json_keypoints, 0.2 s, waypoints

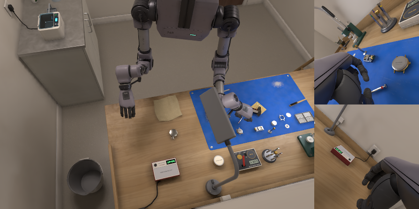R 484 -225 171, 26 0 -97, 91 34 24, 30, tips 15 24 124, 22 69 125, 5 69 125, -13 70 122, -33 71 109. L 358 444 25, -16 19 -97, -26 -95 -15, 5, tips 16 -32 108, 22 -62 110, 5 -43 74, -11 -40 66, -27 -38 60. Base. Camera 965 -44 1178, -48 -4 -88, -13 99 2
{"right": {"points": [453.3, -225.1, 287.3, 461.5, -233.6, 165.3, 507.0, -216.3, 177.4], "thumb": [15.2, 24.1, 124.4], "index": [22.5, 69.3, 125.4], "middle": [5.0, 69.2, 125.3], "ring": [-12.8, 69.8, 121.8], "little": [-33.0, 70.5, 109.3]}, "left": {"points": [377.2, 420.3, 140.7, 354.8, 431.3, 22.7, 361.4, 455.7, 26.4], "thumb": [15.8, -32.0, 108.5], "index": [22.2, -61.5, 110.1], "middle": [5.0, -43.4, 74.1], "ring": [-11.3, -40.1, 65.6], "little": [-27.0, -37.6, 59.6]}, "base": [0.0, 0.0, 0.000]}

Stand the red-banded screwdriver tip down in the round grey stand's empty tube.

{"right": {"points": [453.7, -224.9, 287.6, 461.5, -233.3, 165.6, 507.1, -216.2, 177.6], "thumb": [15.3, 23.6, 124.4], "index": [22.5, 68.7, 125.7], "middle": [5.0, 68.5, 124.4], "ring": [-13.3, 70.0, 121.8], "little": [-33.1, 70.8, 109.3]}, "left": {"points": [377.1, 420.2, 124.7, 354.8, 431.4, 6.7, 361.4, 455.6, 10.4], "thumb": [15.8, -32.1, 108.4], "index": [22.3, -61.5, 110.0], "middle": [5.0, -43.4, 74.2], "ring": [-11.5, -39.7, 65.2], "little": [-27.1, -37.6, 59.0]}, "base": [0.2, -0.5, 0.000]}
